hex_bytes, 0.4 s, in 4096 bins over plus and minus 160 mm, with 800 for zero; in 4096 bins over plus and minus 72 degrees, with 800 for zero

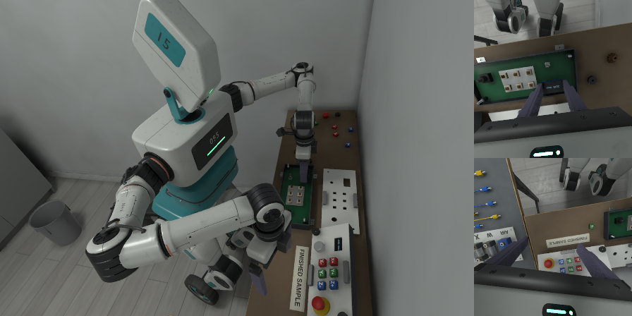R -14 698 348, 0 100 0, 53 0 85, 128. L 135 819 772, 1 100 1, 25 -1 97, 51. Base. Camera 868, -11 67 74, 99 16 0

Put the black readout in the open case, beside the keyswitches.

8008008008008008000007F880083D800800800AF7800800800
